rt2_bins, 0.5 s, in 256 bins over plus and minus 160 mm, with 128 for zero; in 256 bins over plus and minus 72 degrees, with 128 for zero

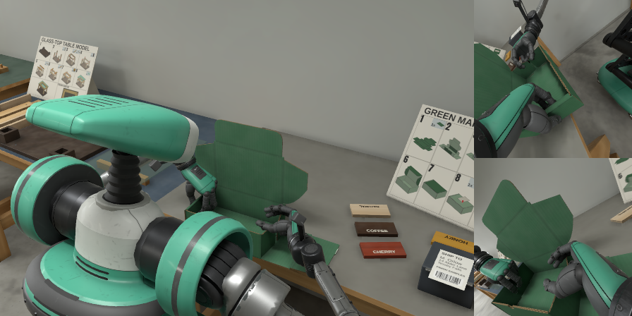R 476 -82 879, 2 97 -23, 99 1 10, 32, tips 15 24 124, 24 70 126, 6 70 125, -10 40 66, -22 39 59. L 449 120 844, 1 9 -100, -6 99 9, 3, tips 16 -35 125, 23 -53 123, 3 -53 121, -10 -43 54, -22 -42 51. Base. Camera -417 -610 1629, 72 50 -48, 56 -83 -2

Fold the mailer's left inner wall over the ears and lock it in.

0 128 128 128 128 128 128 162 128 128 128 128 128 128 128 128 128 129 128 128 128 128 128 128 127 128 140 128 128 255 128 128 128 128 128 128 128 128 128 128 128 128 128 128 128 128 128 128
